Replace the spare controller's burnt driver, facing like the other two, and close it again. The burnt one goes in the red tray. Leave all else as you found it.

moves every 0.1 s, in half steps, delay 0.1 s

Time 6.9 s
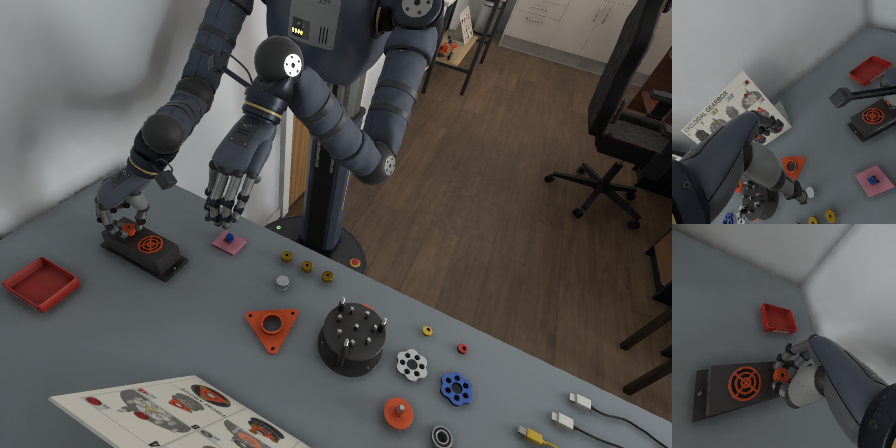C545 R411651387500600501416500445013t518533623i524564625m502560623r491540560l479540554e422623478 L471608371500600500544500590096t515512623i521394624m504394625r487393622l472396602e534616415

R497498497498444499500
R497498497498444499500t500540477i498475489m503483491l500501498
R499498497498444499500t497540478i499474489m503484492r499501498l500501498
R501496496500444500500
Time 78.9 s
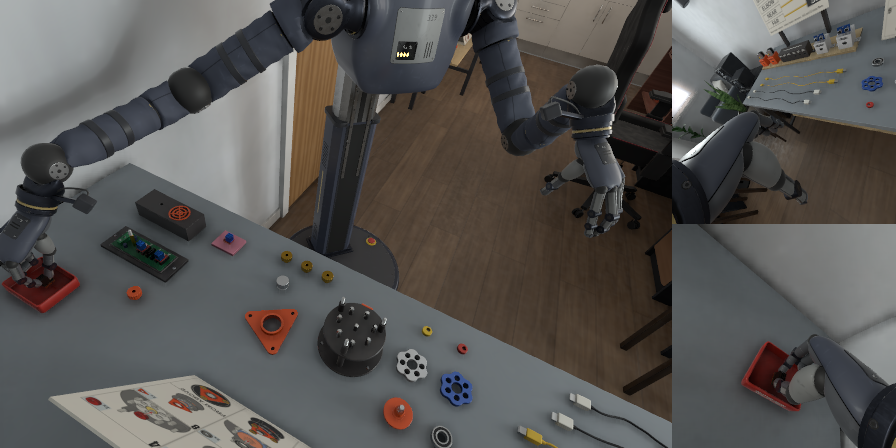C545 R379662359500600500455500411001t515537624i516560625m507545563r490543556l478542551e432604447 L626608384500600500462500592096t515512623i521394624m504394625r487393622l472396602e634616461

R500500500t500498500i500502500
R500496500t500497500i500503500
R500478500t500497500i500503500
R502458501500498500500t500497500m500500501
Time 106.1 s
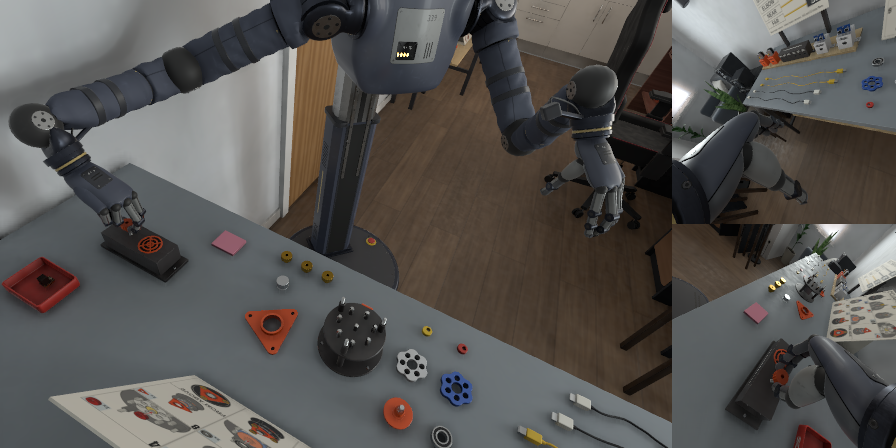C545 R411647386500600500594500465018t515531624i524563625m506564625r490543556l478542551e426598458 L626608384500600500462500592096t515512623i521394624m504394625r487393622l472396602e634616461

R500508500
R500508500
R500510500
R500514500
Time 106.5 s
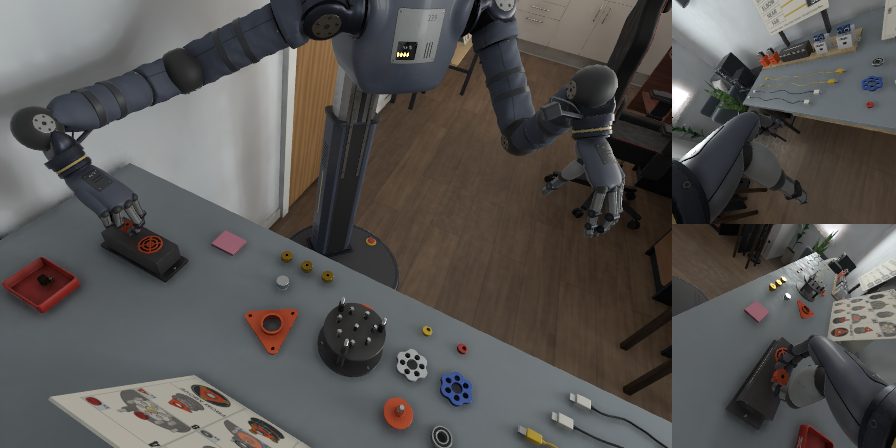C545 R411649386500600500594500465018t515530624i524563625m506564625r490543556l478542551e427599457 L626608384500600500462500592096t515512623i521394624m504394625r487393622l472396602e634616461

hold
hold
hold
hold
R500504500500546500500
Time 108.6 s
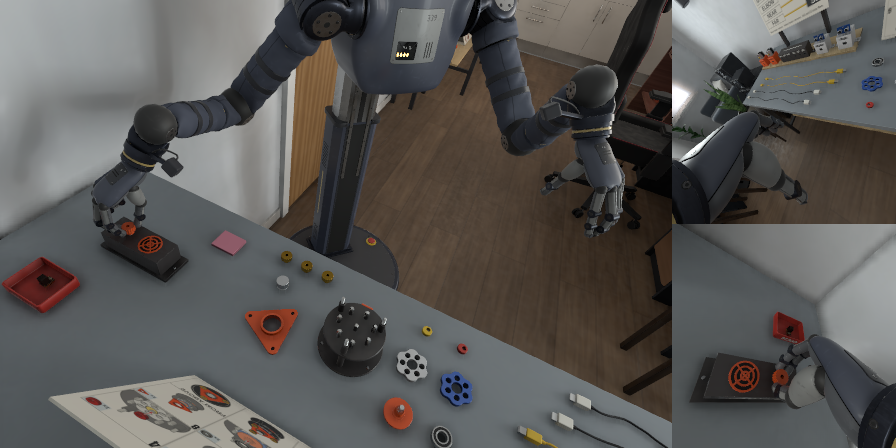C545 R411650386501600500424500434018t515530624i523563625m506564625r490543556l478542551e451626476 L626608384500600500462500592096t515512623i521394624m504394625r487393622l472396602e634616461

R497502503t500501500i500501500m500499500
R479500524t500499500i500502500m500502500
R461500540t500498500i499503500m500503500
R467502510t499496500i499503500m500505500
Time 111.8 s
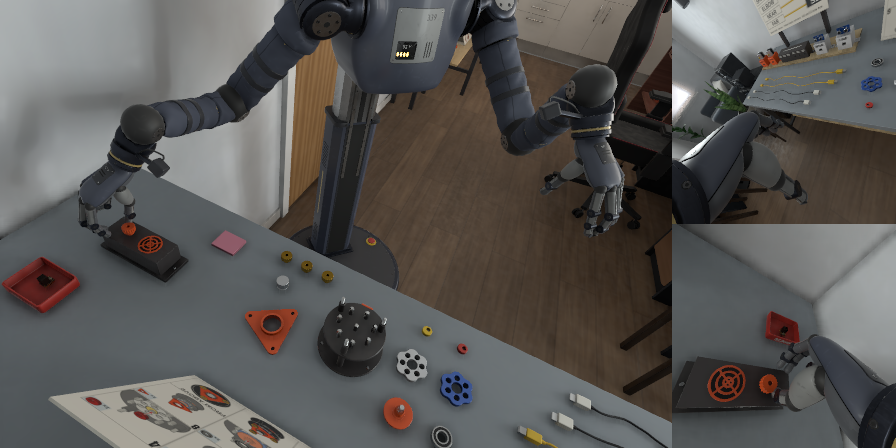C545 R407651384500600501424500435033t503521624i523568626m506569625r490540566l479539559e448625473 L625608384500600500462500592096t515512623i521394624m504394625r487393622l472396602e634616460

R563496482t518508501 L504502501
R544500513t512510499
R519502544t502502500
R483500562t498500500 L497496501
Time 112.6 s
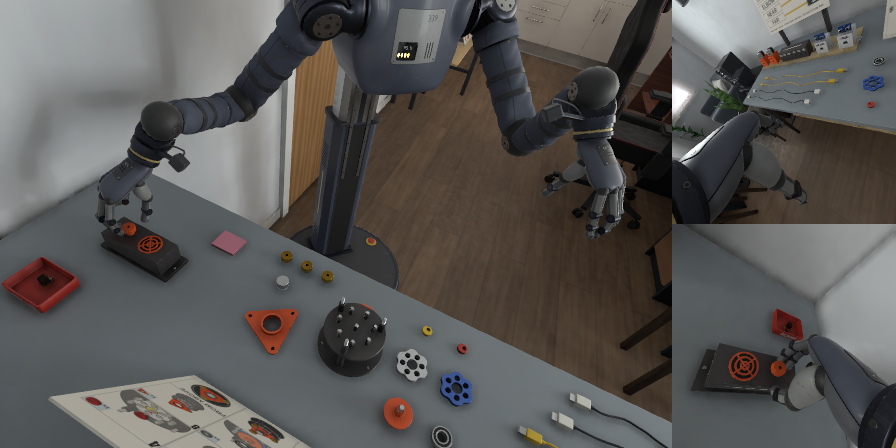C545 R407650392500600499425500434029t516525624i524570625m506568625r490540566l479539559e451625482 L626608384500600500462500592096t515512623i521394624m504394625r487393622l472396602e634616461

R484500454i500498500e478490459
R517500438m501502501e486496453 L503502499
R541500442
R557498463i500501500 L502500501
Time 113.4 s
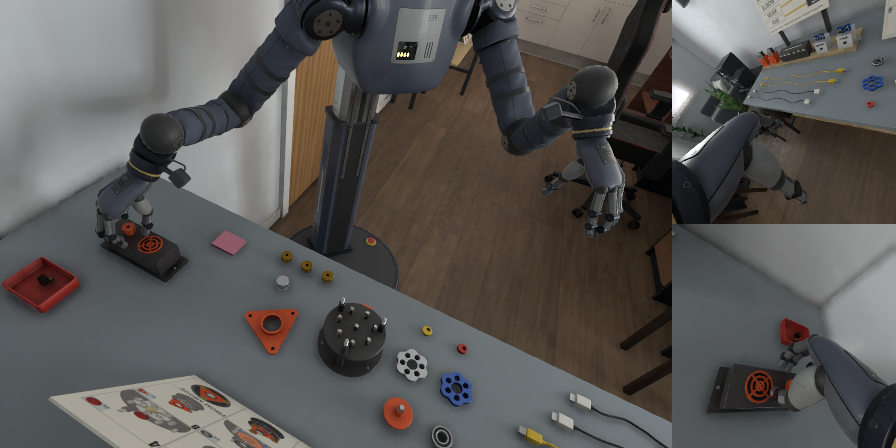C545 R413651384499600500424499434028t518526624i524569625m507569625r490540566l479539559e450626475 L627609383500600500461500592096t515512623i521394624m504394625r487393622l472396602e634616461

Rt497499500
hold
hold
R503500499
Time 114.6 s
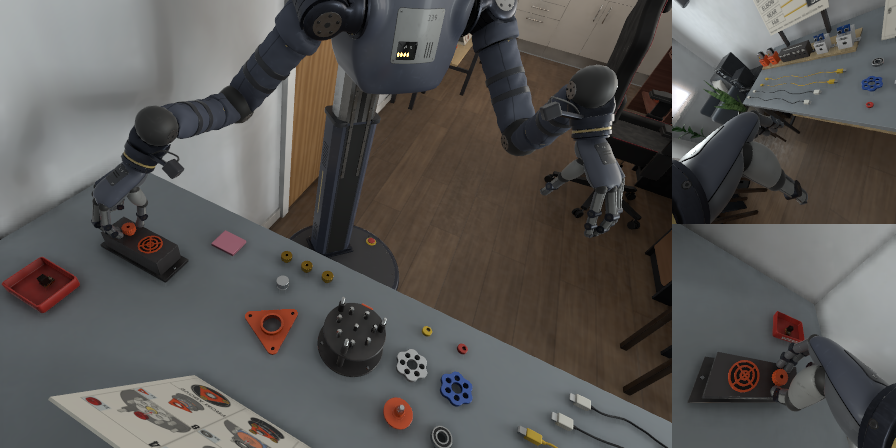C545 R411650386500600500424499435029t515525624i524569625m507569625r490540566l479539559e450626477 L626608384500600500462500592096t515512623i521394624m504394625r487393622l472396602e634616461

R460500537500488500500
R466500507500486500500
R489500464500486500500
R521500444500486500500
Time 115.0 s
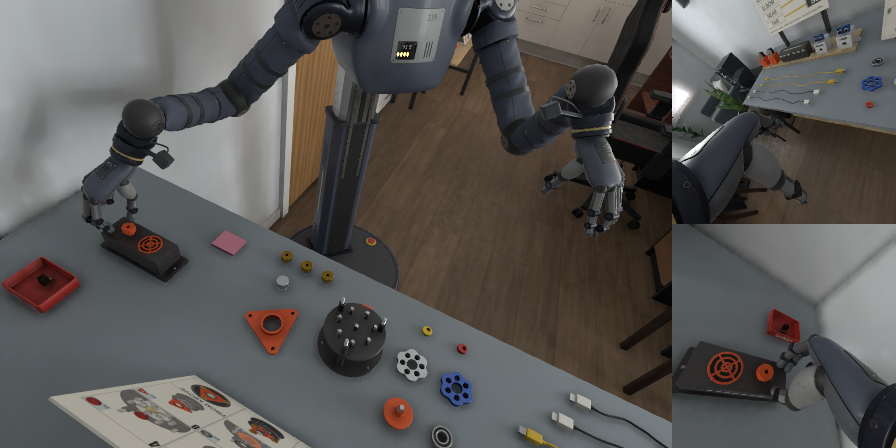C545 R405650387500600500431500427029t515525624i524569625m507569625r490540566l479539559e447623479 L626608384500600500462500592096t515512623i521394624m504394625r487393622l472396602e634616461

R545500448500486500500
R561498470498486499500t507502500 L503502499
R565498495498486499500t515509501e509504518
R540500526500486500500t510509499 L505502498
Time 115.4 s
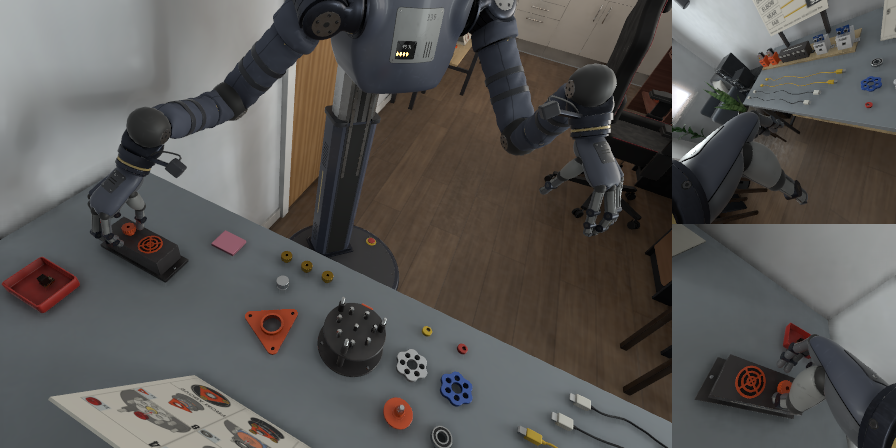C545 R417651382500600500441500419030t516524625i524569625m507569625r490540566l479539559e447623477 L626609384500600500462500592096t515512623i521394624m504394625r487393622l472396602e634616461

R505500553500486500500t502502500 L500500500
R468500557500486500500t499500500
R442502546500486500500
R430504525503488499500t498499500m497489497 L497498501
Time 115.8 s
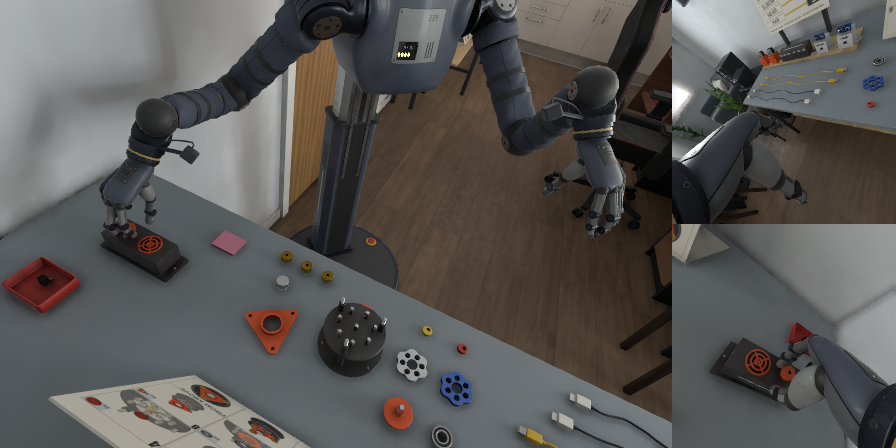C545 R412650389500600499450499413036t516525624i526575626m508578627r490540566l479539559e446620486 L626609384500600500461500592096t515512623i521394624m504394625r487393622l472396602e634616461

R437504504503490499500i498493499m498488497
R467500472500488500500i498492499m499497499 L497498501
R503500448500486500500i500498500m500500501
R542500447500486500500m500502501 L505502498
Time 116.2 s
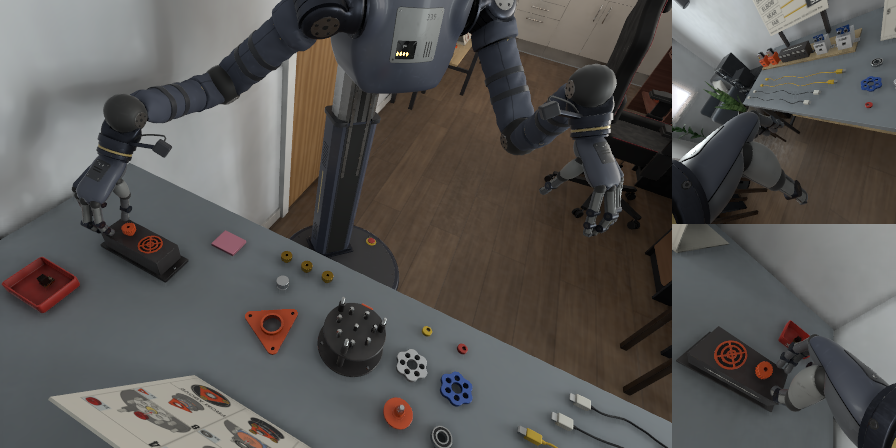C545 R405651385501600500458500409028t515525624i523568625m506567625r490540566l479539559e440616481 L625608384500600500462500592096t515512623i521394624m504394625r487393622l472396602e634616461

R563500464499486502500i500501500
R568498494498486499500t507502500i500501500
R562498515498486499500t515509501 L503500503
R528500537500486500500t508508500
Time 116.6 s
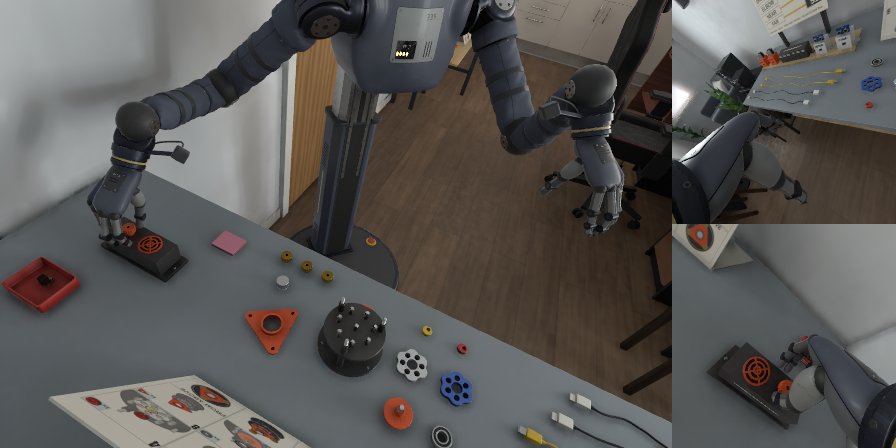C545 R417651383500600500469500405031t515523624i524569625m506569625r490540566l479539559e442618483 L626608384500600500462500592096t515512623i521394624m504394625r487393622l472396602e634616461

R489500549500486500500t501502500
R451500545501486498500t498500500 L496498501
R430502527500486500500
R427504503502488501500m498489498
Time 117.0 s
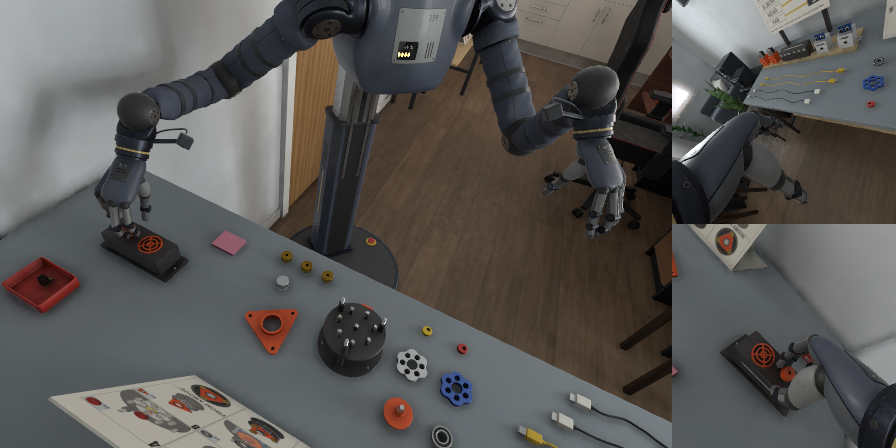C545 R409650390500600499482499402034t515525625i526577626m507572626r490540566l479539559e440614488 L627609384500600500461500592096t515512623i521394624m504394625r487393622l472396602e634616461

R441506482502488501500i498493499m499489497 L496498501
R479502463500488500500i498492499m500498499 L496498501
R520498454500488500500i500498500
R555498464500486500500m500502501 L506502500
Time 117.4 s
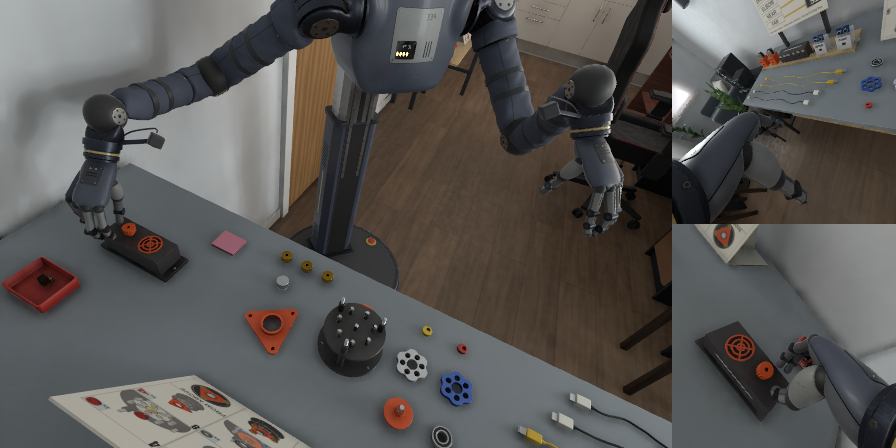C545 R405651384500600500490500401028t515525625i523568625m506568625r490540566l479539559e435611481 L625608384500600500462500592096t515512623i521394624m504394625r487393622l472396602e634616461

R570498486500486500500i500501500
R566498516498486499500t507503500i500501500
R554498533498484499500t515509500 L504500501
R513500542500486500500t507507499
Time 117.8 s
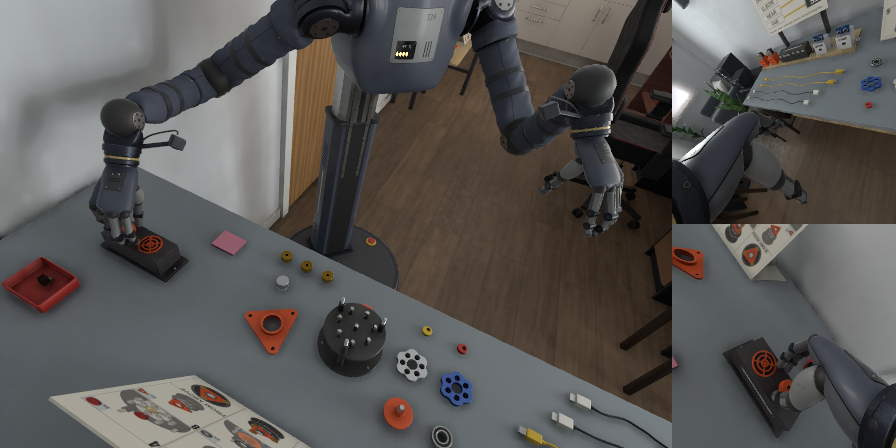C545 R418651387500600499503499400029t516525624i524569625m506569626r490540566l479539559e437612485 L626609384500600500462500592096t515512623i521394624m504394625r487393622l472396602e634616461

R473500542501486498500t501502500
R440502526501486498500t499500500 L496498501
R425502504500486500500t498499500
R432504481502488501500m498490497
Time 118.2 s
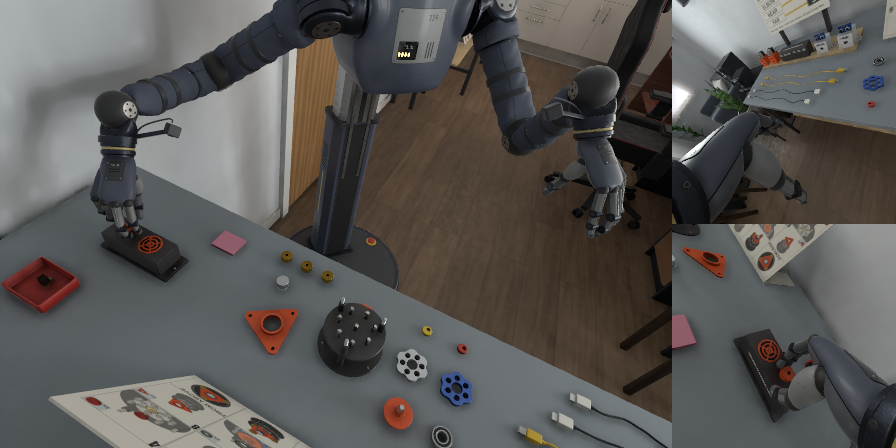C545 R408650389501600499515499401034t516525624i526577626m507572626r490540566l479539559e435609485 L627609384500600500461500592096t515512623i521394624m504394625r487393622l472396602e634616461

R455504470502490501500i498493499m499491497 L494498500
R506502481500488500500i499492499m500498499
R551500500499486502500i500498499m500501500
R549498506 L508502503
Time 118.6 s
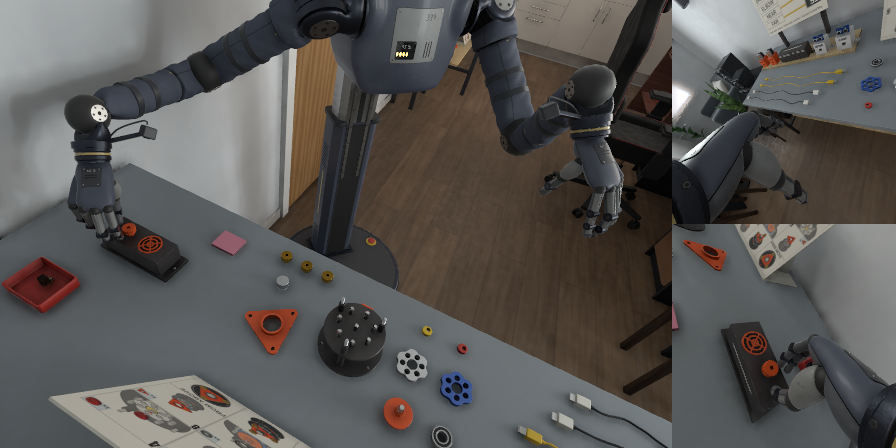C545 R410651386500600499524499403028t515525624i524568625m506568625r490540566l479539559e433608481 L625608384500600500462500592096t515512623i521394624m504394625r487393622l472396602e634616461

R520498503500498500500i500501500m500501501
hold
L496498499
R498500499
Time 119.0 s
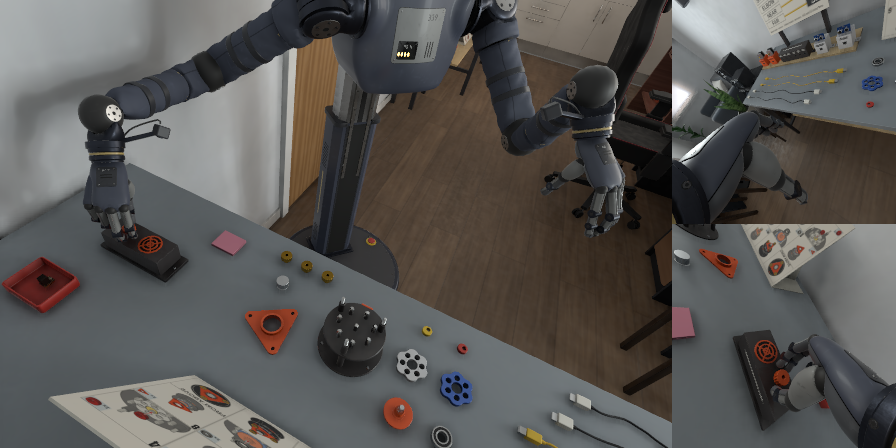C545 R411651386500600499524499403029t515525624i524569625m506569626r490540566l479539559e433608482 L626608384500600500462500592096t515512623i521394624m504394625r487393622l472396602e634616461

hold
Rt500508500i500492500m500494500
Rt500510500i500490500
Rt500504500i500495500m500494500
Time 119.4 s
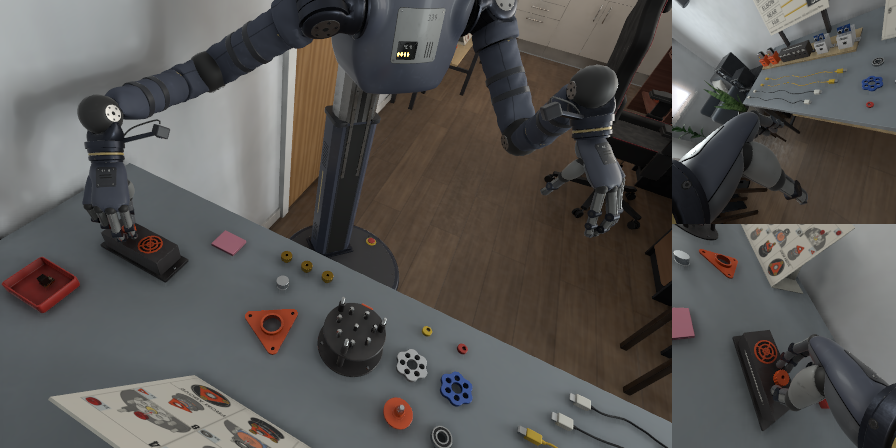C545 R411651386500600499524499403020t515529625i524563626m506566626r490540566l479539559e433608482 L626608384500600500462500592096t515512623i521394624m504394625r487393622l472396602e634616461

Rm500498499
Rt501518494i498492497m500490496r500500499l500501499
Rt504535484i497483493m499483491r500500497l501500497
Rt506545475i496477490m499477488
Rr500500497l501501497
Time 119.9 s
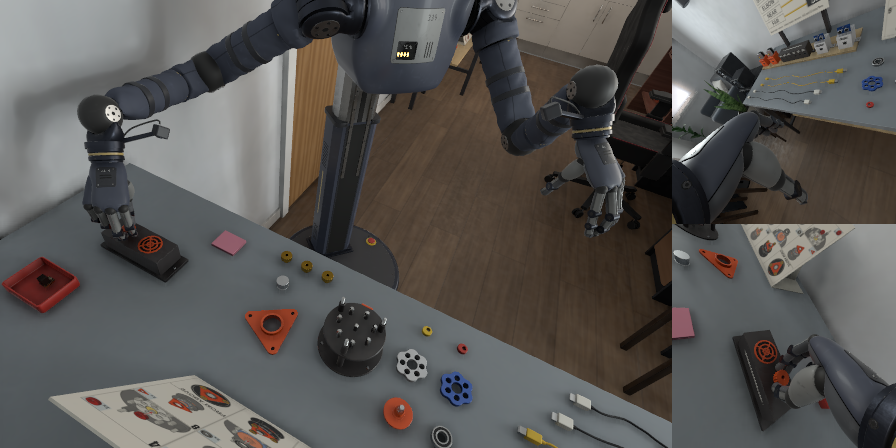C545 R411651387500600499524499403016t516531624i523561625m506564625r490540564l479539558e433608482 L626608384500600500462500592096t515512623i521394624m504394625r487393622l472396602e634616461

R499500497500514500500m498477488r500500497l501500497
R496498499500538500500
R494498498500554500500r500500497l500500498
R492498497500560500500t500541477i500475489m506483492r500500497l500500498
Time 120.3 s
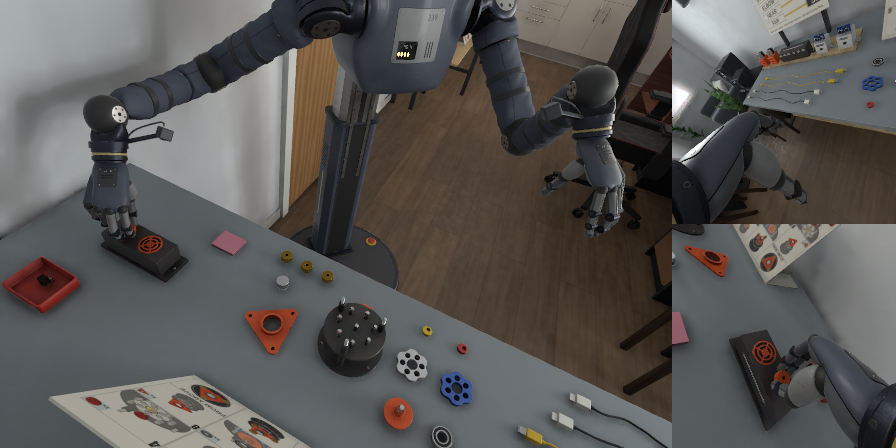C545 R411651386501600500500500400013t521533623i519563625m500559623r490540560l479539554e436611484 L626609384500600500462500592096t515512623i521394624m504394625r487393622l472396602e634616461

R492498499499562502500
R494498500499562502500t496541477r500501498l500501498
R498498499500560500500t495539480i491486494m498482491
R500498500500558500500t495534484i490490496m496483492r499501498
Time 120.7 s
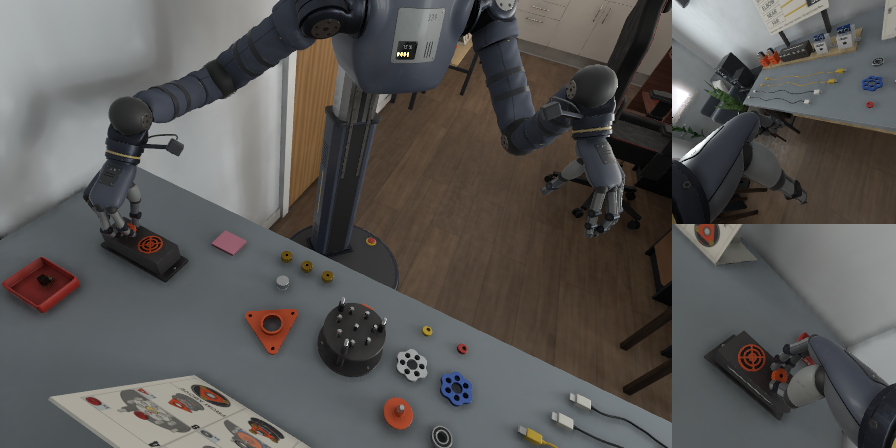C545 R411651387500600500461500408013t518532624i531557624m510564625r491541558l479540552e442617485 L626608384500600500462500592096t515512623i521394624m504394625r487393622l472396602e634616461

R496498499499544502500t498529488i492493497m497485493r499501498l500501499
R492498499499522502500t502526489m499485493
Rt504526490m499484493r500502499l500501499
Rt505527489
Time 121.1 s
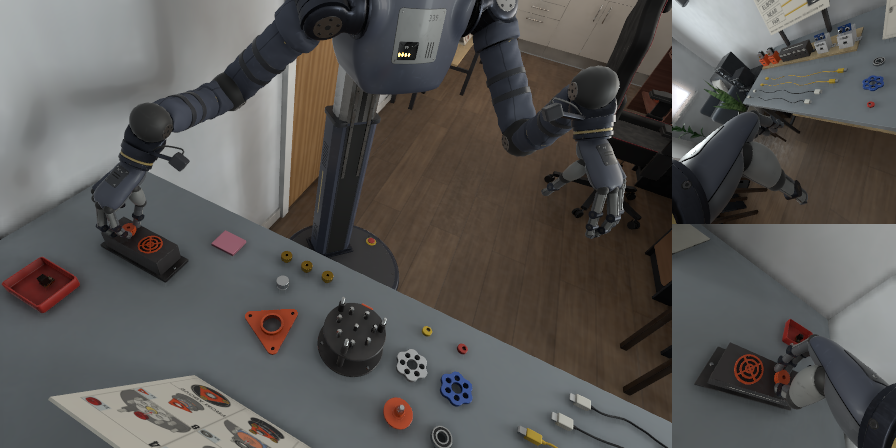C545 R412651386500600499439499421015t512532624i525559624m506565625r490542556l478541551e445620482 L626609384500600500461500592096t515512623i521394624m504394625r487393622l472396602e634616461

Rt505531486i496489495m500482492
R490498505500506500500t507541478i496483493m499477489
R487498508500514500500t507543476i495482492m499476488
R484498509502522501500i496481492
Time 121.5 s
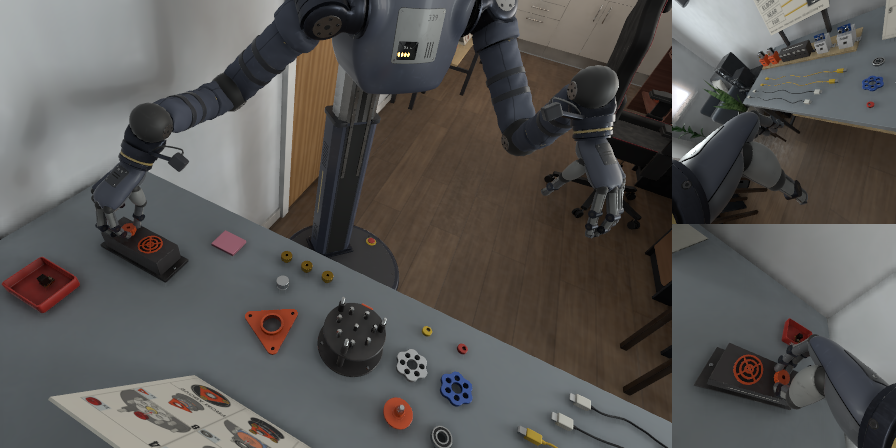C545 R412651386500600499437499422014t514532624i525559625m503563625r490543556l478542551e445621482 L626609384500600500462500592096t515512623i521394624m504394625r487393622l472396602e634616461

R483498511502526501500i495480490
R485498512502522501500
hold
R485498512 L495496502
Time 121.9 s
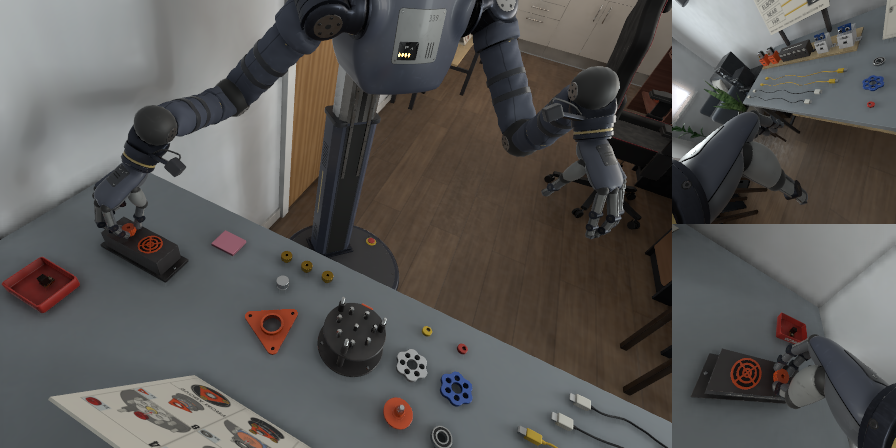C545 R411651386500600499427500432014t516532624i526560625m503562625r490543556l478542551e447623480 L626609383500600500461500592096t515512623i521394624m504394625r487393622l472396602e634616461

R485498512499504502500
hold
hold
R485498512502522501500
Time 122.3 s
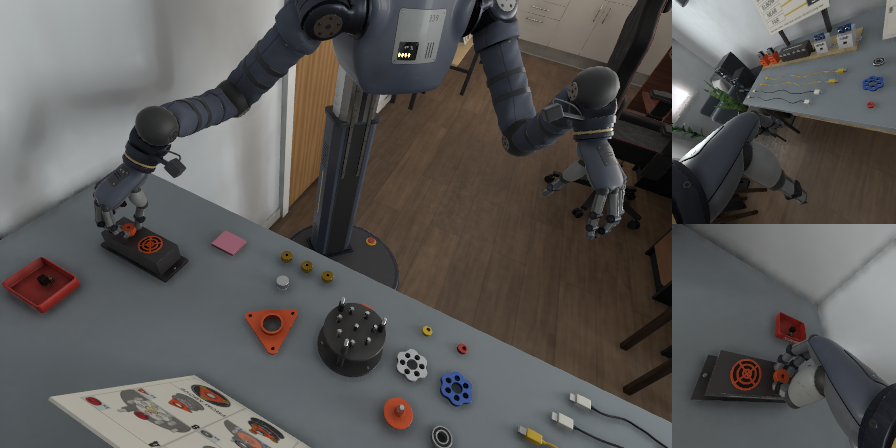C545 R411651386500600499426499432014t516533623i526561625m503562625r490543556l478542551e448623480 L626609383500600500461500592096t515512623i521394624m504394625r487393622l472396602e634616461

R488498511502540501500 L496498505
R490498511502546501500
R491498514502548501500t505542476i494479491m502479489
R491498514502550501500e512512464 L498496506
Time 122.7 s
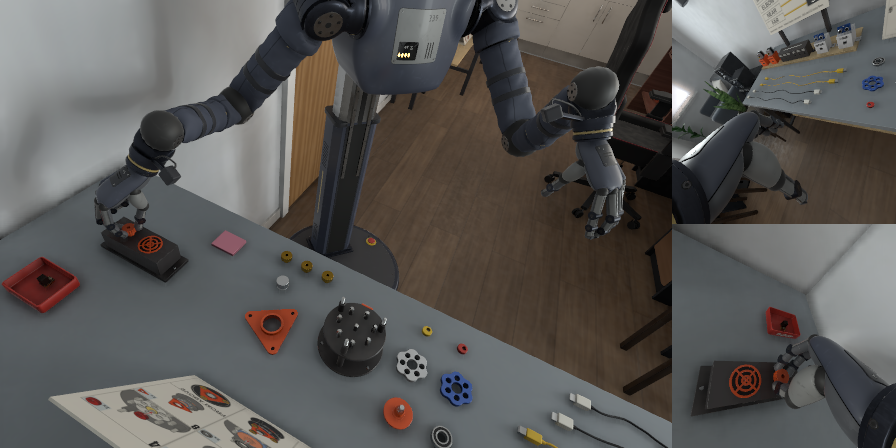C545 R412651386500600499411499454014t516533623i526561625m503562625r490543556l478542551e452627473 L626609383500600500462500592096t515512623i521394624m504394625r487393622l472396602e634616461

R494498513502548501500
R496500511502530501500i498476490m495477488
hold
hold
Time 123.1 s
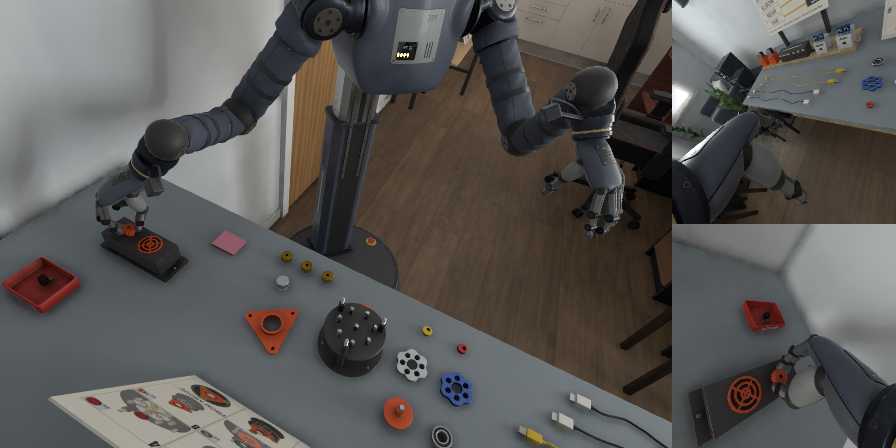C545 R411651387499600499402499478016t517531624i528562625m511563625r490543556l478542551e453628468 L626609383500600500462500592096t515512623i521394624m504394625r487393622l472396602e634616461

R498498506t505544475i492479490m493477487
Rt505543477i491481492 L499498502
R498498506500502500500t505542478m494477488
R498498506500514500500t506543476i494478491
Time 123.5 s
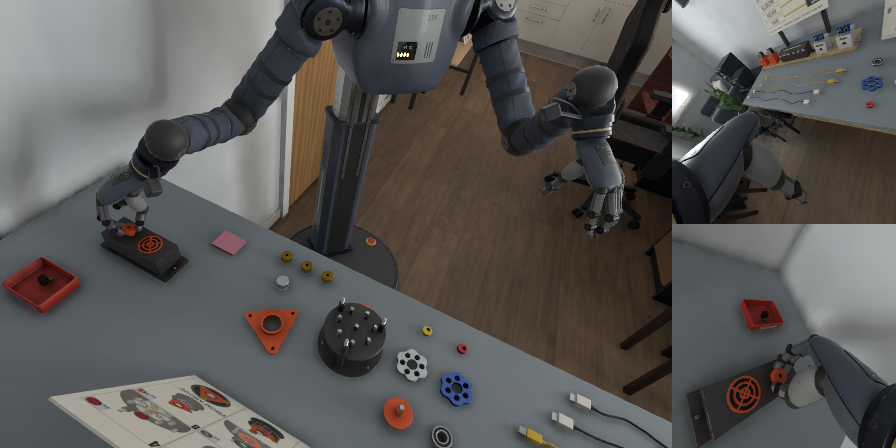C545 R411651387499600499402499479016t517531624i526563625m510563625r490543556l478542551e453628468 L626609383500600500462500592096t515512623i521394624m504394625r487393622l472396602e634616461

R497500508502524501500t506544475i494477490m497479489
R498498506502530501500i494475489m502489494
R499498504501528498500
R499498497500518500500i495473488m499487493
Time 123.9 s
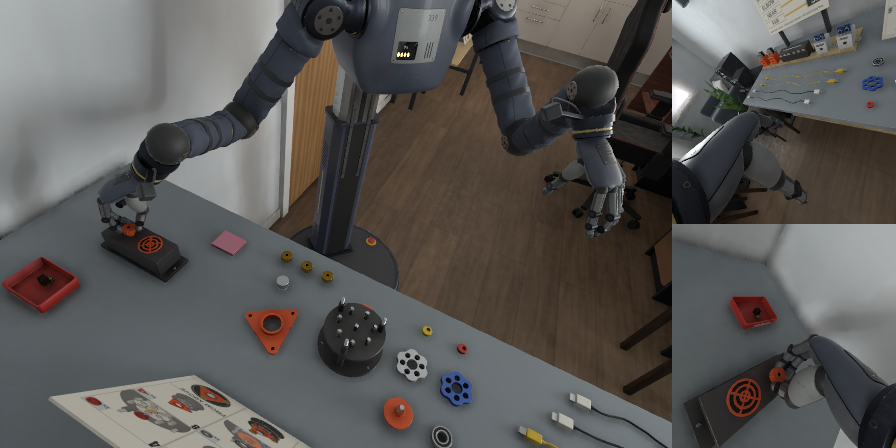C545 R411651388499600500400499495014t518532624i525565626m506557623r490543556l478542551e456630463 L626608384500600500462500592096t515512623i521394624m504394625r487393622l472396602e634616461

R497498501500508500500m500489494
R497498501
Rt507542476i489478490
Rt505532485i489483493m500495497
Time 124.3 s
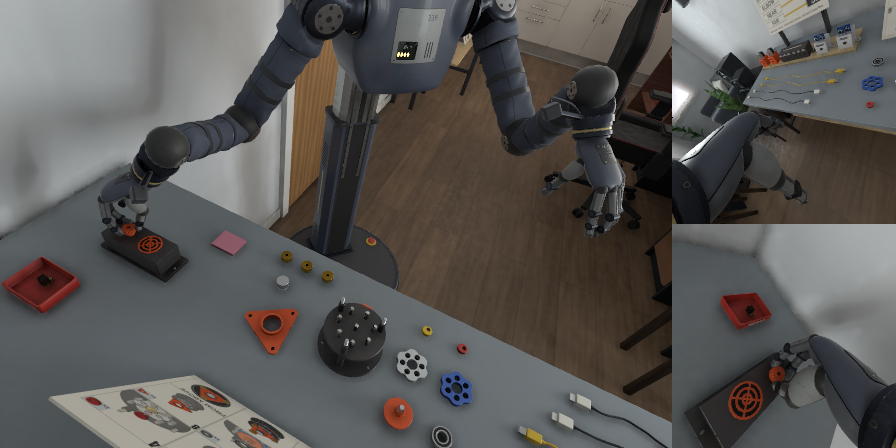C545 R412651388500600500400500501009t516533623i532562625m505554621r490543556l478542551e456630462 L626608384500600500462500592096t515512623i521394624m504394625r487393622l472396602e634616461

Rt502511497i496495499m501499500 L498500499
R496500501t501499500i502499500m501501500
Rt500498500i502501499m501502500
R496498499t500497499i502502499m500504500
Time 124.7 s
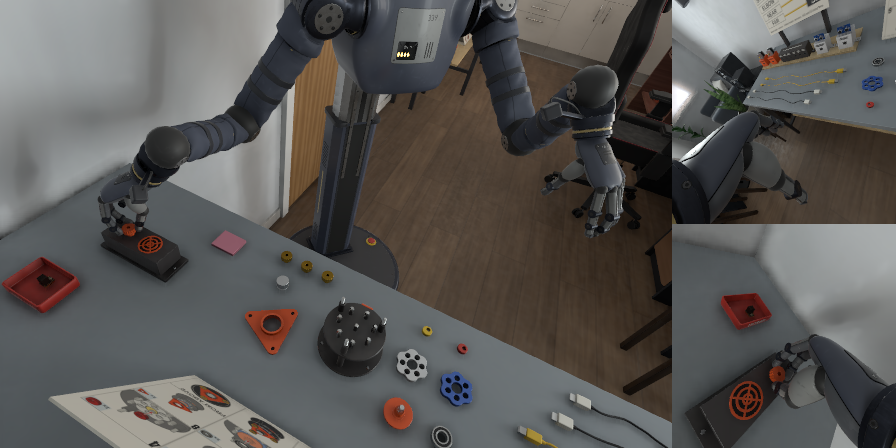C545 R411651388500600500400500501014t517530624i533564626m505555622r490543556l478542551e456630462 L626608384500600500462500592096t515512623i521394624m504394625r487393622l472396602e634616461

R498496499t500497499i502504499m500505500
R500494500t499489500i498510500m500517502r500498504l500499504
R502480501t498487501i496510501m501520503r500499504l500499503
R502464501500496500500t499491501i493507501m501514503r500498507l501498506
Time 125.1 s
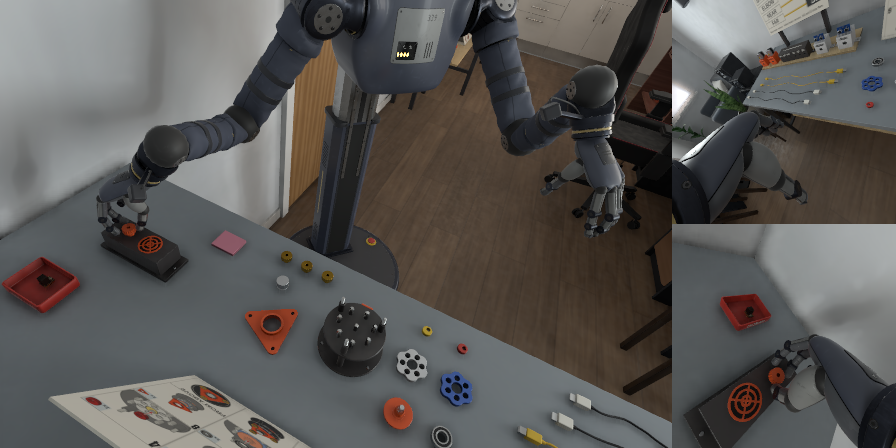C545 R411650388500600500400500501030t516524623i532571625m505566623r490542558l478541552e456629461 L626609384500600500462500592096t515512623i521394624m504394625r487393622l472396602e634616461

R503450503500478500500t499497501l500499503e475486512
R504444506500458500500i495500500r500500504
R505440510500446500500r500500502l500500502
R507442517500442500500t500501500r500500502
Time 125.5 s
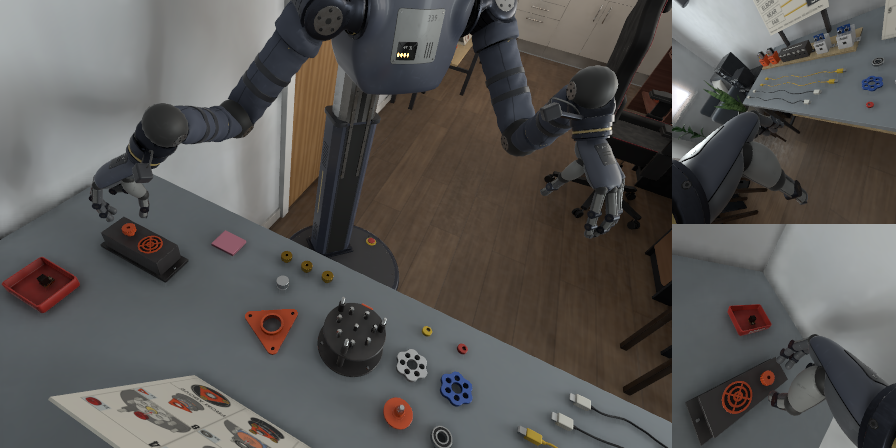C545 R412637389499600500404499474043t515518625i525575626m506575625r490541564l478540557e450626466 L626609384500600500462500592096t515512623i521394624m504394625r487393622l472396602e634616461

R511444523500442500500i499500500
R514448526500442500500r500500502l501500502
R512454525500446500500
R509462522501456498500
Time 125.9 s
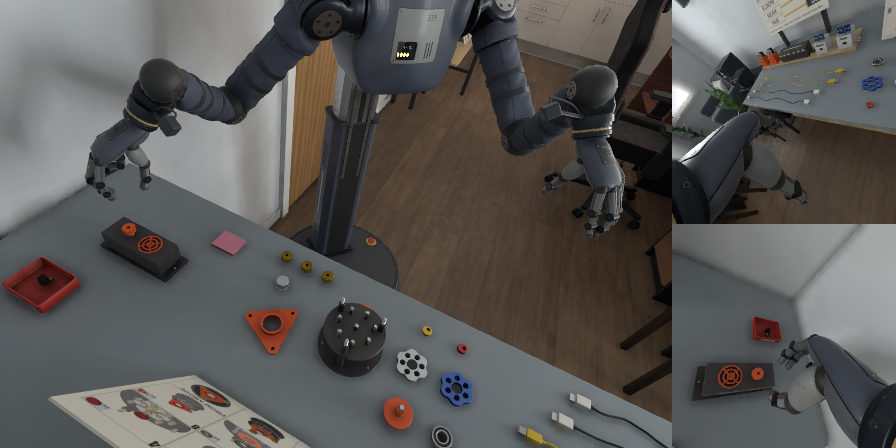C545 R414626394499600500424499435042t515518625i524575626m506575625r490541566l479539559e446623476 L626608384500600500462500592096t515512623i521394624m504394625r487393622l472396602e634616461

R506478513501476498500
Re495494509
hold
R500500500500500500500
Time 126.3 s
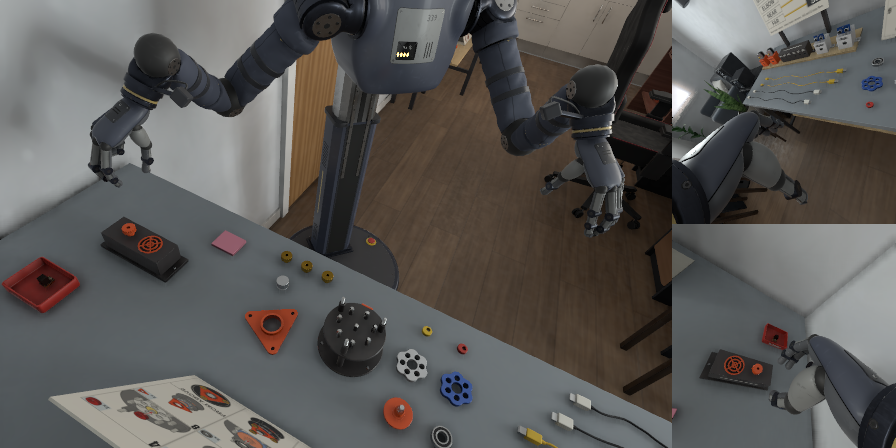C545 R415623396500600500431500427042t515518625i524575626m506575625r490541566l479539559e445621478 L626608384500600500462500592096t515512623i521394624m504394625r487393622l472396602e634616461

hold
hold
hold
hold
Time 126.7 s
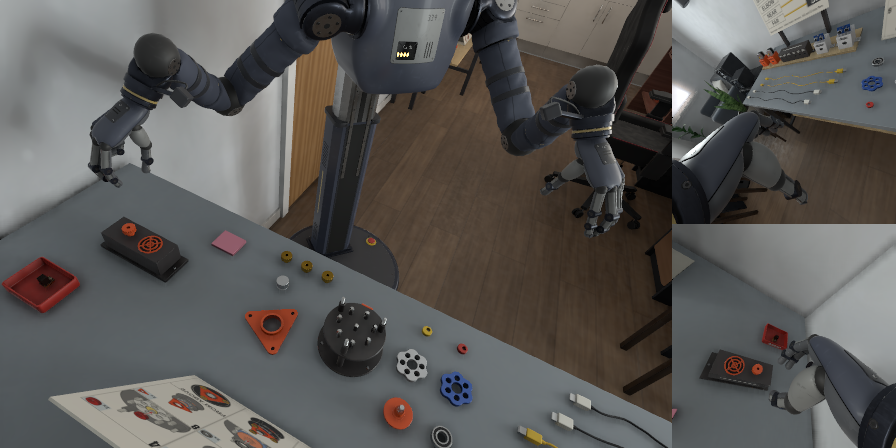C545 R415623396500600500431500427042t515518625i524575626m506575625r490541566l479539559e445621478 L626608384500600500462500592096t515512623i521394624m504394625r487393622l472396602e634616461

hold
hold
hold
R500500500
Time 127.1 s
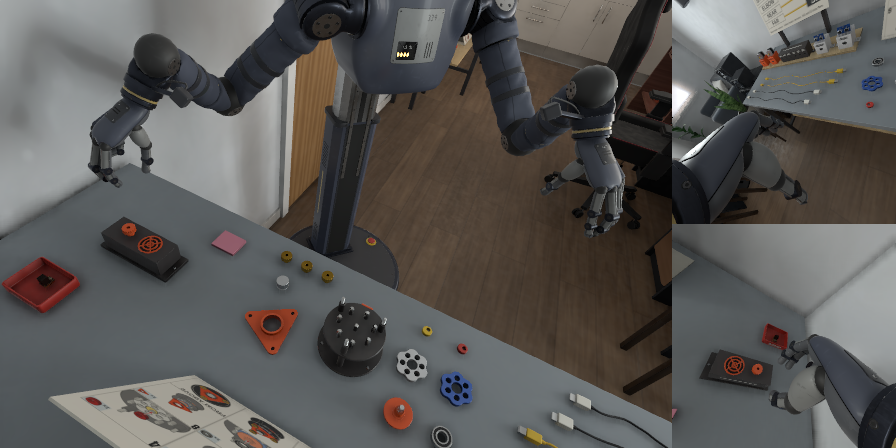C545 R415623396500600500431500427042t515518625i524575626m506575625r490541566l479539559e445621478 L626609384500600500462500592096t515512623i521394624m504394625r487393622l472396602e634616461

done
